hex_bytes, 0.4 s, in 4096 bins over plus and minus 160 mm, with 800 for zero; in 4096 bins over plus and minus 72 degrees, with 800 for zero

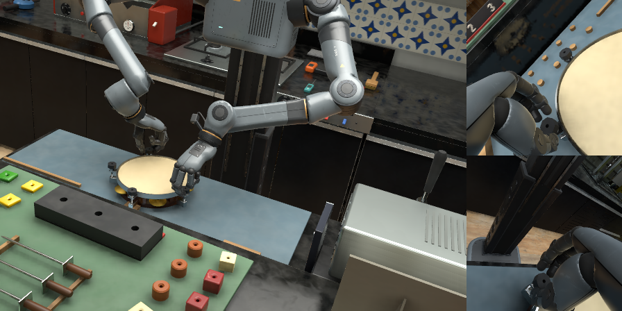R -161 738 1334, 0 100 1, 82 -1 57, 25, tips 18 28 123, 26 69 124, 6 70 124, -13 40 66. L -29 738 1136, 0 100 0, 59 0 81, 27, tips 17 -26 123, 26 -70 124, 6 -69 124, -13 -40 66. Base. Camera 815, 7 48 88, 99 -14 0

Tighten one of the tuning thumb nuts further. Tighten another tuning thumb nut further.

8017F1806800800800F7B81A9057B37F77837DD8007837D57FF7FD7D87F8803807800800800E0C80F74A7CA7F684A7EB80084E7E58008007D3800800800
